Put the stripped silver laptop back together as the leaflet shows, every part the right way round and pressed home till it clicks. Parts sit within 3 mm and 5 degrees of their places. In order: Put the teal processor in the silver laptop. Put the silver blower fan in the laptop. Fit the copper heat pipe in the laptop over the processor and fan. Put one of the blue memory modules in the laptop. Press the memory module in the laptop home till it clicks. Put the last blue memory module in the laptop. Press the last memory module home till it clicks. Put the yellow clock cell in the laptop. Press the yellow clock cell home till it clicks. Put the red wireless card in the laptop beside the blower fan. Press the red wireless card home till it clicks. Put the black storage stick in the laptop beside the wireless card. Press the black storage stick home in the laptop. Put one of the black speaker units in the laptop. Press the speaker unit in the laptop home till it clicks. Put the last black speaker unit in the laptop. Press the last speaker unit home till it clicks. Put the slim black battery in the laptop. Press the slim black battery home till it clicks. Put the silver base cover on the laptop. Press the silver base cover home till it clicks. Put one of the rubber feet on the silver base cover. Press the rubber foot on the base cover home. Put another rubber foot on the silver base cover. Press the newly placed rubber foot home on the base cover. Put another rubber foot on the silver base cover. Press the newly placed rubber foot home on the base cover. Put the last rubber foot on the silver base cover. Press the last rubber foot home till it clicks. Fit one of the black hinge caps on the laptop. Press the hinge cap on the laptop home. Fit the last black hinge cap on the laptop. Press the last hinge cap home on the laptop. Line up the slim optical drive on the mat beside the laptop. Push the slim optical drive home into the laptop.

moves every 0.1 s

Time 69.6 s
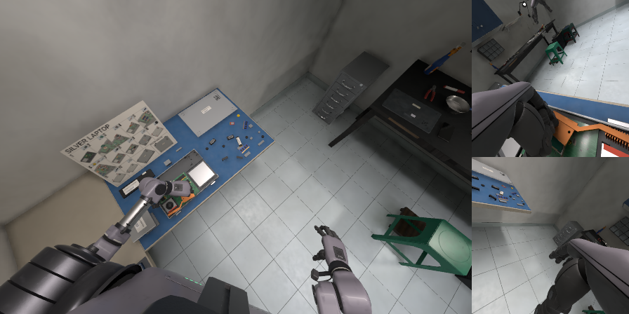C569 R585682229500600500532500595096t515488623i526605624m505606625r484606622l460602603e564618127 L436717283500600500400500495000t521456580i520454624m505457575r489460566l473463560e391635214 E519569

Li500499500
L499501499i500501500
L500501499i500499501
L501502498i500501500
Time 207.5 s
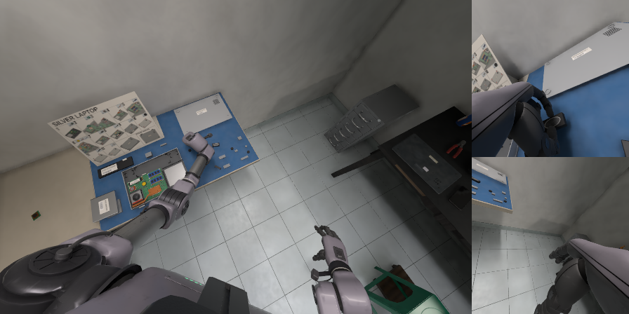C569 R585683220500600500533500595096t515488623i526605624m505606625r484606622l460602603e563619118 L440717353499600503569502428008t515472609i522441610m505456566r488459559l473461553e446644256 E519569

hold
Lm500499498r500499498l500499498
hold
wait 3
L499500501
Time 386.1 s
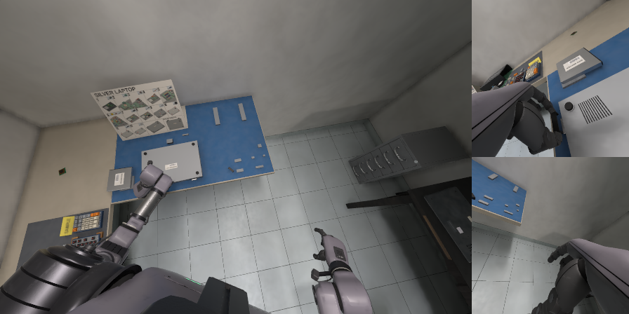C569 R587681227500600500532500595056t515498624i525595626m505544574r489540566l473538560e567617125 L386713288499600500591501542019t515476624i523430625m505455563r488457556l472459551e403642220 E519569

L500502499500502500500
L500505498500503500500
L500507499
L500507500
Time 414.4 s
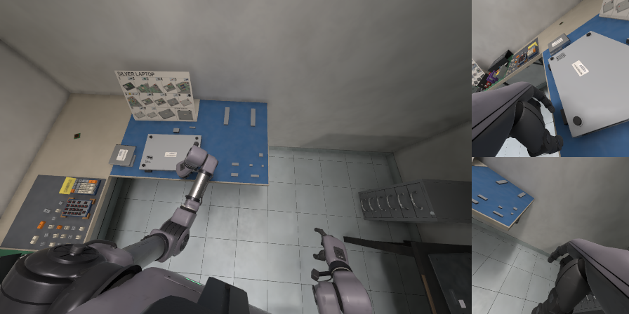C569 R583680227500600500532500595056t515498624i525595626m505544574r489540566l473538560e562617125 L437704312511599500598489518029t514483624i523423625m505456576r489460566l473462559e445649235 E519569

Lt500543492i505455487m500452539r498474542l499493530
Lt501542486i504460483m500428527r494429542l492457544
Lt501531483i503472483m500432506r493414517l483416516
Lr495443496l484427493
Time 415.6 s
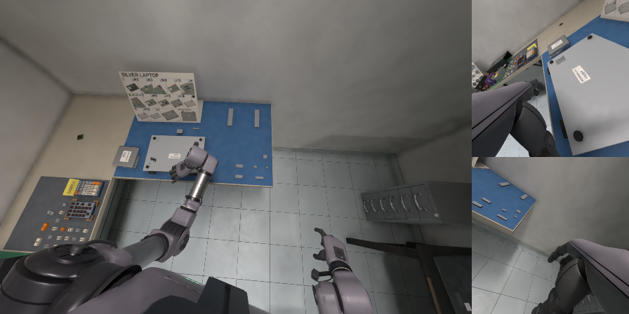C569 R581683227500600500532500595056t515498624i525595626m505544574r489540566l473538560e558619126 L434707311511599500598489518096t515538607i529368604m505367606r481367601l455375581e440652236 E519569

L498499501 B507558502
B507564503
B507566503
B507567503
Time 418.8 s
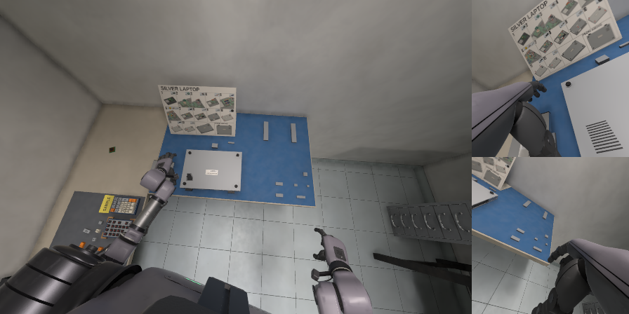C569 R580685224500600500534500594056t515498624i525595626m505544574r489540566l473538560e558621123 L413709313506600499513498401096t515536608i529372608m505371609r481370606l456378585e394643211 E519569

L483500501502533500500
L483500501502533500500
L483500501502533500500
L483501501501533500500
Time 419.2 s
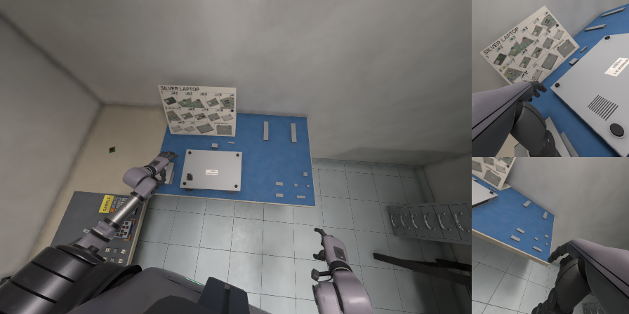C569 R580685224500600500534500594056t515498624i525595626m505544574r489540566l473538560e558621123 L407709313504600499466501406096t515536608i529372608m505371609r481370606l456378585e376632218 E519569

L483501501501533500500
L483500502501534500500
L483500502500534501500
L484499502500534501500
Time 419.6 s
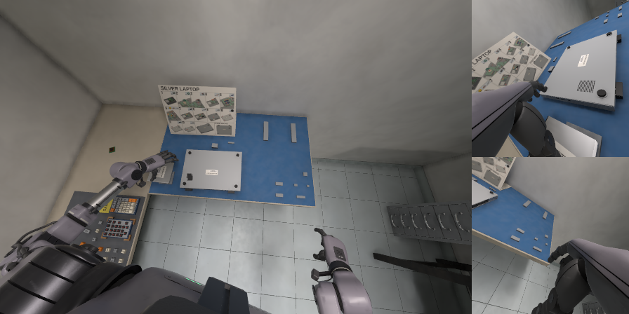C569 R580685224500600500534500594056t515498624i525595626m505544574r489540566l473538560e558621123 L400710314502600499426501432096t515536608i529372608m505371609r481370606l456378585e366621230 E519569

L485500501500533500500
L485500502500534499500
L485501502500533499500
L486503501500531500500
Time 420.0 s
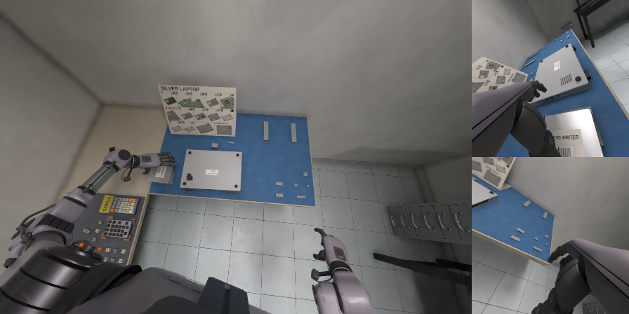C569 R580685224500600500534500594056t515498624i525595626m505544574r489540566l473538560e558621123 L393710314502600500403502474096t515536608i529372608m505371609r481370606l456378585e368621242 E519569

L488505500499527500500
L490508501499523501500
L493513501499517501500
L495517500499511500500
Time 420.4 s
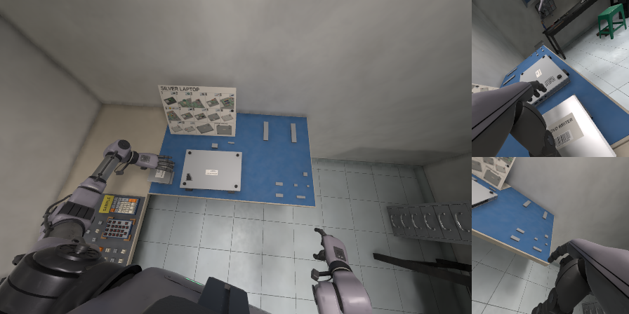C569 R580685224500600500534500594056t515498624i525595626m505544574r489540566l473538560e558621123 L389714315501600500400501507096t515536608i529372608m505371609r481370606l456378585e376627250 E519569

L498513499499506500500
hold
hold
L499500500
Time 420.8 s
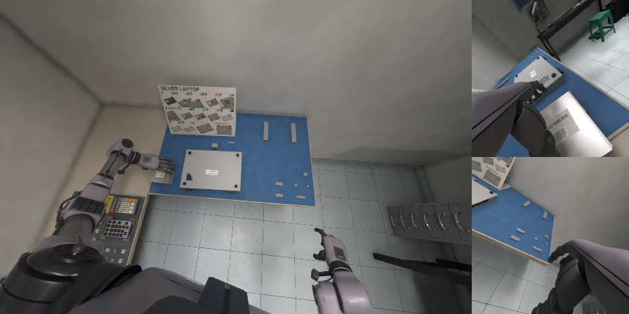C569 R580685224500600500534500594056t515498624i525595626m505544574r489540566l473538560e558621123 L388717314501600499401501513096t515536608i529372608m505371609r481370606l456378585e380630254 E519569

hold
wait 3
L501500500
L501500499
hold
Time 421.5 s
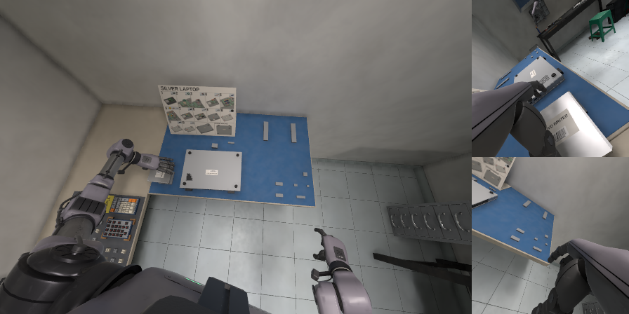C569 R580685224500600500534500594056t515498624i525595626m505544574r489540566l473538560e558621123 L389717314501600499401501512096t515536608i529372608m505371609r481370606l456378585e380630253 E519569

hold
hold
L500508500
L499516500500501499500
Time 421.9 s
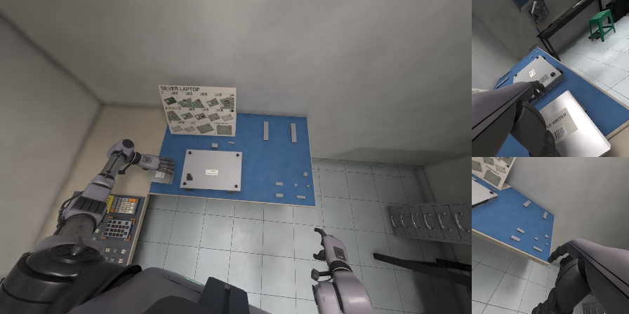C569 R580685224500600500534500594056t515498624i525595626m505544574r489540566l473538560e558621123 L388719314501600499401501513096t515536608i529372608m505371609r481370606l456378585e381630254 E519569

L500519500
L501515500
L500511500
L500508499
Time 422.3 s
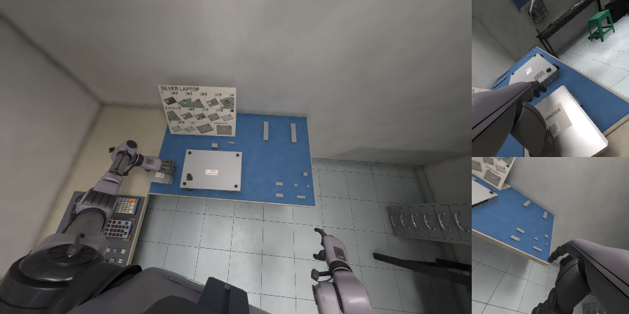C569 R580685224500600500534500594056t515498624i525595626m505544574r489540566l473538560e558621123 L388725314502600499401502513096t515536608i529372608m505371609r481370606l456378585e387633259 E519569

L500504500501500500500
hold
hold
hold
Lt500498501i500501501m500502501r500503502l500501502
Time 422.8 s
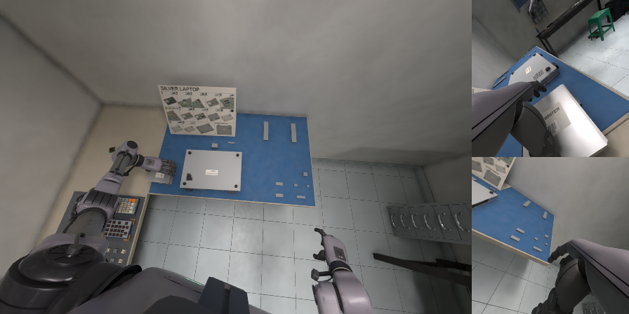C569 R580685224500600500534500594056t515498624i525595626m505544574r489540566l473538560e558621123 L388725314502600500401502513096t515536608i529372608m505371609r481370606l456378585e388633259 E519569

L500501500t500495503i499505504m500505504r501507505l501504505
Lt500493507i499508507m500508507r501509507l502507508
Lt500490508i499510508m500510508r501510508l502508508
Lt500488507i499511508m500511508r501511508l502509508
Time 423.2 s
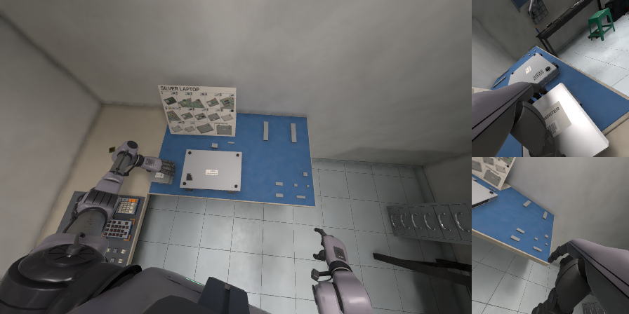C569 R580685224500600500534500594056t515498624i525595626m505544574r489540566l473538560e558621123 L388726314502600500401502513096t515527616i527381616m505381617r483382615l458386595e388633260 E519569

Lt500492505i500503502m500502502r501505503l501505504
L500500500t500498502i500502500m500499498r500502501l501503502
hold
Lt500497502i500504502m500501500l500502501
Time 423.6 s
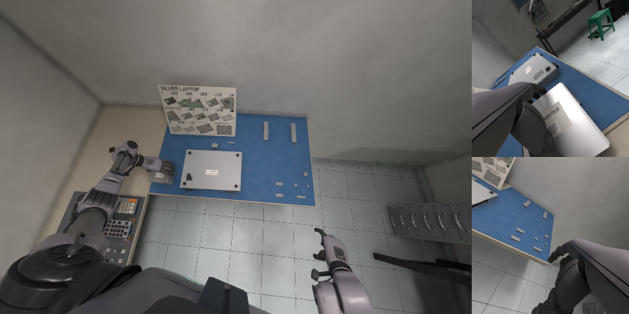C569 R580685224500600500534500594056t515498624i525595626m505544574r489540566l473538560e558621123 L388726314502600500401502513096t515525617i527383617m505382617r483384616l459391598e388633260 E519569

Lt500496502
Lt500494502
Lt500490503i499509505m500508505r500502501l500501501
L500500500t500486504i499511506l501504503
Lr500502501l501506504
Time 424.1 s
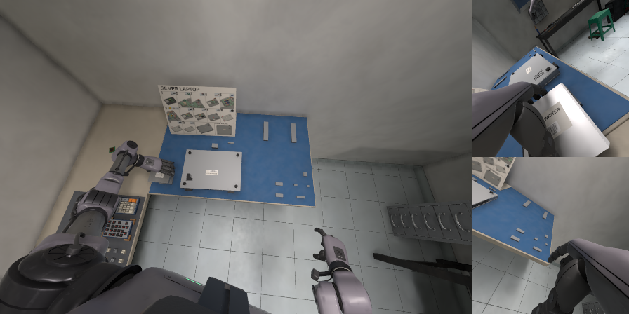C569 R580685224500600500534500594056t515498624i525595626m505544574r489540566l473538560e558621123 L389725314503600500401503513096t515524617i527384619m505384620r483385617l459394600e388633260 E519569

Lt500486505r500502501
Lt500486505i499512505r500503501
Lt500485505i499513505m500507502r500504501
L499501500t500483505i499513505
L499500500t500482506i499513505m500508502r500503501
Lt500481506i499514505
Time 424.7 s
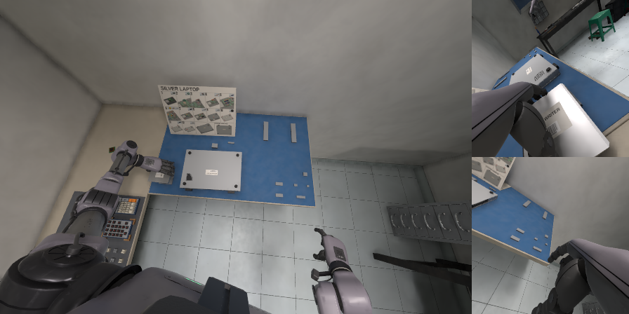C569 R580685224500600500534500594056t515498624i525595626m505544574r489540566l473538560e558621123 L389725314503600500401503513096t515523617i527383619m505384621r483385617l460398603e388633260 E519569

Lt500480506r500503501
L499500500t500478506i499514505
Lt501477507i499515506
Lt501476507i499515506m500509502r500504502
L500500500t501475507i499516506r500504502
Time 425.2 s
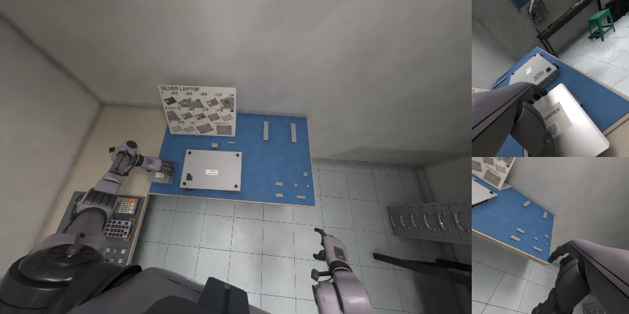C569 R581685224500600500534500594056t515498624i525595626m505544574r489540566l473538560e558621123 L389725314503600500401503513096t515523617i527384619m505385621r483385617l460398603e387633259 E519569

hold
Lt501473507i499517506r500505502
Lt501471507i499518506m500509502r500506502
hold
Lt501469507i499518506m500510502r500506502
L499499500t502468507i499519506r500506502
L499498500t502466508i499519507r500506502
L500497500t502465508i499520507m500510503r500506502
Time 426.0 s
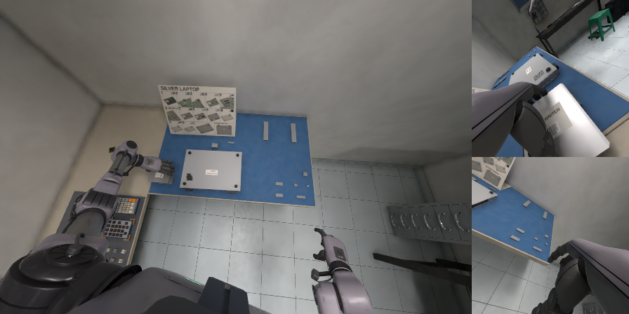C569 R580685224500600500534500594056t515498624i525595626m505544574r489540566l473538560e558621123 L388725314502600500401502513096t515523617i527385619m505385621r483385617l460398603e387633259 E519569

L501496501
L500495501t501462507i499521506m500510502r499506502
L499495500t501461508i499521507r499506502
Lt501460508i499521507m500511502r499507502
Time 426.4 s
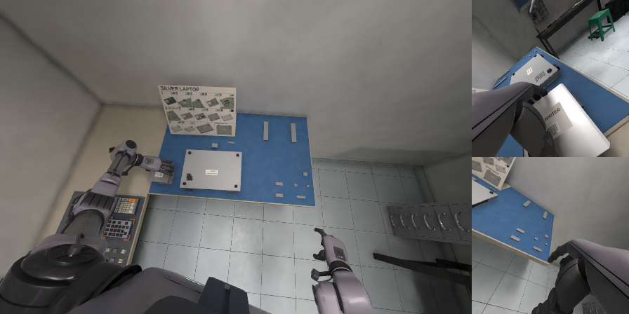C569 R580685224500600500534500594056t515498624i525595626m505544574r489540566l473538560e558621123 L388723314502600500401502513096t515523617i527385619m505386621r483386617l460398603e385632257 E519569

L500498500i499521507r499507502
Li499521507r499506502
Lt502460508i499521507m500510502r499506502
Lt501479501i499513503m500506501r499500500l500502501
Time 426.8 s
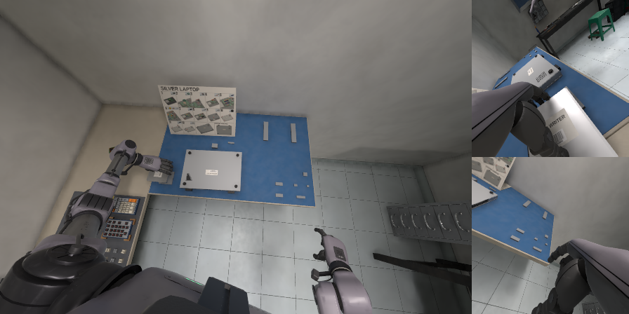C569 R580685224500600500534500594056t515498624i525595626m505544574r489540566l473538560e558621123 L388722315501600500401501513089t515498624i526395624m505394623r484391619l460398603e385632257 E519569

L500504497t500498501i500503499m500497498r499494497l499496498
Lt499524494i502488492m500487493r499487492l498489493
Lt500536486i503477486m500476486r498484489l496481483
Lt501536481i502478487r499489492l497486487
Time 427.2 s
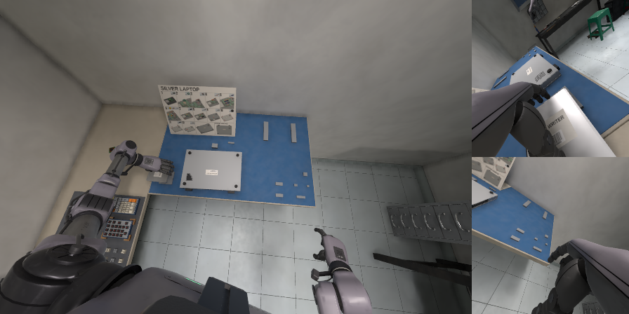C569 R580685224500600500534500594056t515498624i525595626m505544574r489540566l473538560e558621123 L388723314501600500401501513096t514519620i527384616m505381616r482379612l458387595e385632257 E519569

Lt501519486i502487491m500489492r499491493
Lt500506494
Ll499496496
L500499500
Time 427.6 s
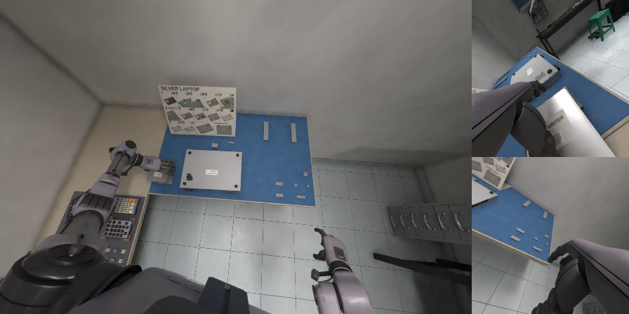C569 R580685224500600500534500594056t515498624i525595626m505544574r489540566l473538560e558621123 L388723314502600500401502513096t515537607i529371607m505370608r481370605l456380588e385632257 E519569

L500496501l499497496
L500492500
L500490500
L499490500
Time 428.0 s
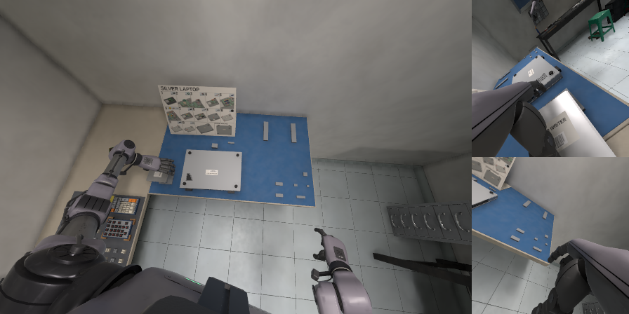C569 R580685224500600500534500594056t515498624i525595626m505544574r489540566l473538560e558621123 L389720314502600500401502513096t515537607i529371607m505370608r481370605l456377584e383631255 E519569

L499490500
L500491500
L500494500
L500498500
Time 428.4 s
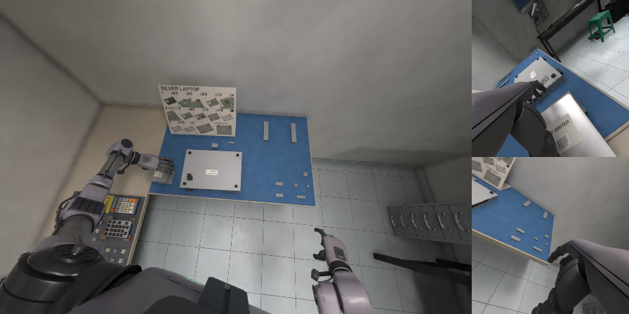C569 R580685224500600500534500594056t515498624i525595626m505544574r489540566l473538560e558621123 L388717314502600500401502513096t515537607i529371607m505370608r481370605l456377584e380629253 E519569

hold
hold
L497505501499500496500t500499501i500501501r500501501l500501501
L493510503499501492500t500496503i500503502m500501501
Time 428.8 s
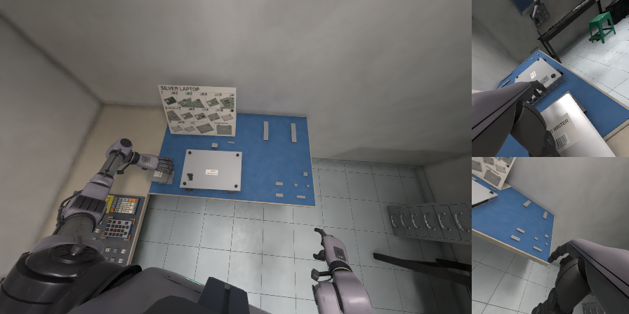C569 R580685224500600500534500594056t515498624i525595626m505544574r489540566l473538560e558621123 L387718314506600499401506513096t515537607i529371608m505370608r481371605l456378585e381630255 E519569

L493513504499501491500t500499500i500501501l500499500
L495511503499501493500l500500501
L499507500499501496500t500501499
Ll500501501
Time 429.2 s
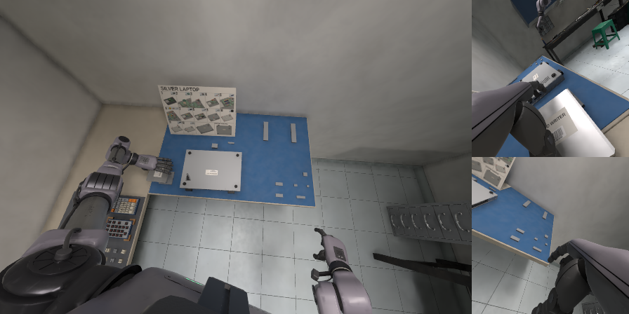C569 R581685224500600500534500594056t515498624i525595626m505544574r489540566l473538560e558621123 L387721315515599498402515515096t515535608i529372609m505371609r482371606l456378586e392627273 E519569

hold
hold
hold
hold
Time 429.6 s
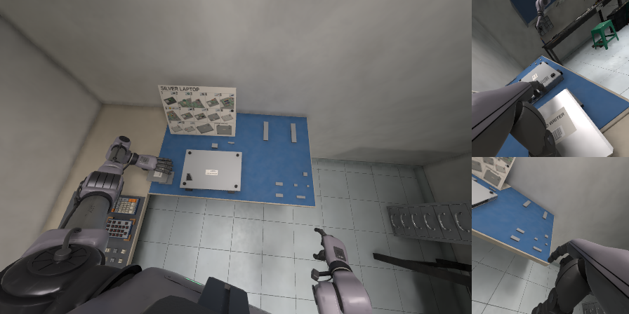C569 R580685224500600500534500594056t515498624i525595626m505544574r489540566l473538560e558621123 L386722315514599498402514515096t515536608i529372609m505371609r482371606l456378586e393627274 E519569

hold
L501500499
L503500498 B501502500
L505500496 B501505500
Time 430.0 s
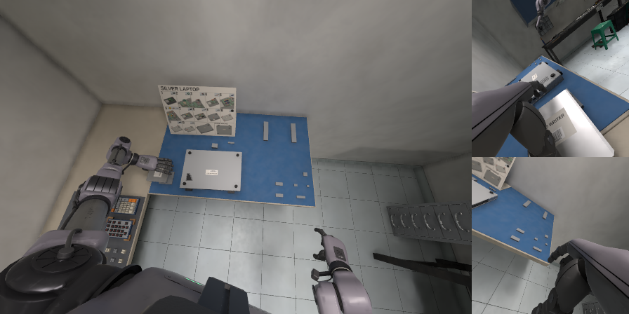C569 R581685224500600500534500594056t515498624i525595626m505544574r489540566l473538560e558621123 L387722315514599498402514515096t515536608i529372609m505371609r482371606l456378586e391628271 E519569

L506500496 B502509500
L508499494 B502511500
L511499493 B503513500
L513500491 B503514500
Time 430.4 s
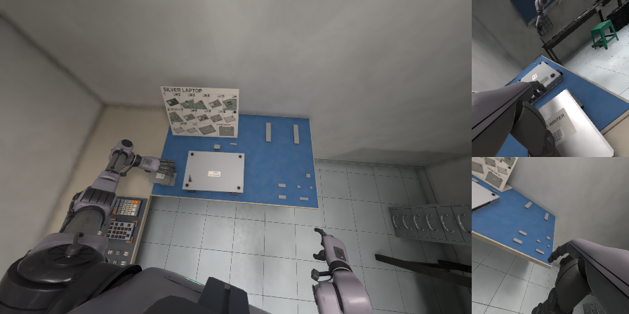C569 R583684227500600500533500595056t515498624i525595626m505544574r489540566l473538560e562620125 L392720312514599498402514514096t515536608i529372609m505371609r482371606l456378586e389630261 E519569

L513500492 B504515500
L513500492 B504515500
L513500492 B504515500
L512500492 B503514500
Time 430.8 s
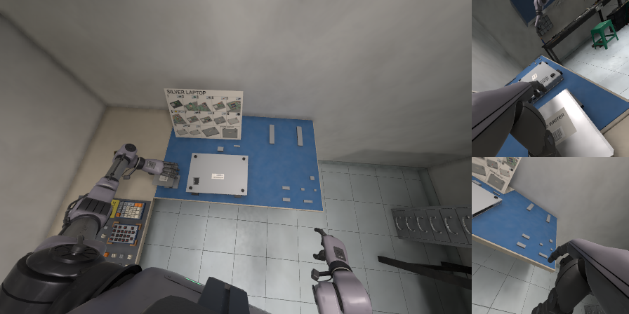C568 R584681228500600500533500594056t515498624i525595626m505544574r489540566l473538560e563617126 L399718311514599498402514514096t515536608i529372609m505371609r482371606l456378586e387629255 E519569

L511500493 B502512500
L509500495 B502509500
L508501495 B502507500
B501505500
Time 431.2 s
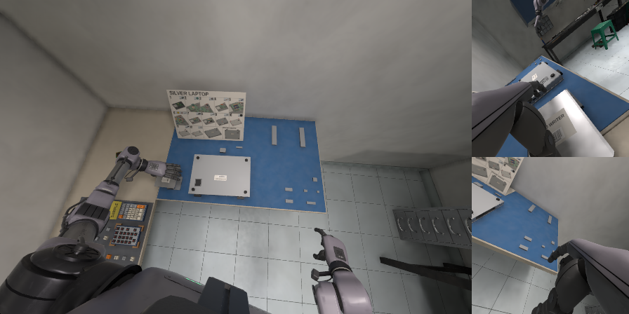C569 R585682225500600500532500595056t515498624i525595626m505544574r489540566l473538560e564619123 L403719304514599498402514513096t515536608i529372609m505371609r482371606l456378586e386631247 E519569

L501500499
hold
hold
hold
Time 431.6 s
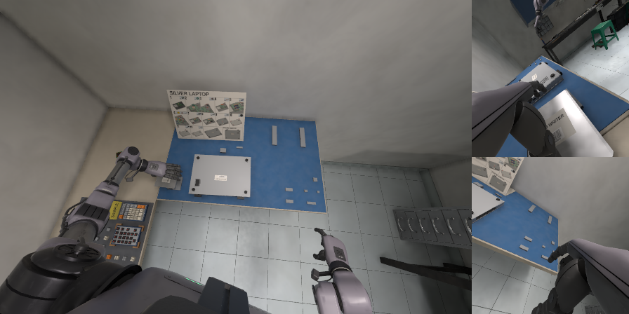C569 R585682225500600500532500595056t515498624i525595626m505544574r489540566l473538560e564619123 L403719304514599498402514513096t515536608i529372609m505371609r482371606l456378586e386631246 E519569

hold
hold
L500501500
L498506502500500499500
L497510502500500498500
